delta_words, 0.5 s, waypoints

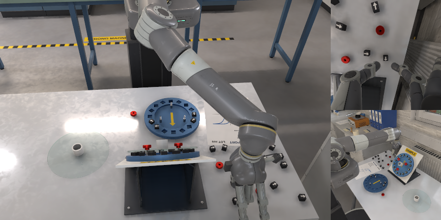R 235 786 466, 1 100 -3, 16 -3 -99, 28, tips 0 -27 176, 30 125 157, 0 25 178, -30 125 157. Base. Camera 1600, 0 69 73, 100 -1 0

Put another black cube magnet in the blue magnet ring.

R right 1 down 46 near 1 ccw 3 close 1t500501500i500500500m500500500r500499500 B500500500
